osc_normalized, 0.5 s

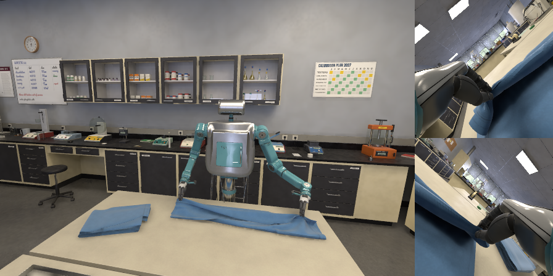R 305 -331 80, 56 0 -83, 83 0 56, 0, tips 15 34 124, 21 49 125, 7 48 126. L 345 494 81, 53 -15 -83, -80 22 -55, 0, tips 17 -34 125, 22 -49 125, 7 -49 125. Base. Camera 1576 92 778, -97 -18 -18, -18 98 1

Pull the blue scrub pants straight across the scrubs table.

[-0.156, -0.001, -0.143, -0.004, -0.108, 0.000, 1.00, 0.000, 0.000, 0.000, 0.000, 0.000, 0.000, 0.000, 0.000, 0.000, -0.086, 0.002, -0.141, -0.030, -0.099, -0.072, 1.00, 0.000, 0.000, 0.000, 0.000, 0.000, 0.000, 0.000, 0.000, 0.000, 0.000, 0.000, 0.000]
